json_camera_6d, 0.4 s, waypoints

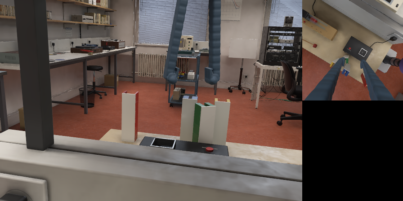R 112 -69 744, -6 97 25, -97 0 -22, 90. Camera 1223, 4 -97 -25
{"arm": {"position": [0.112, -0.069, 0.744], "rotation": [0.216, 0.252, -0.943, -0.975, 0.000, -0.224], "gripper": 0.090}}

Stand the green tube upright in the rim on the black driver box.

{"arm": {"position": [0.161, -0.041, 0.775], "rotation": [0.308, 0.250, -0.918, -0.951, 0.043, -0.307], "gripper": 0.090}}
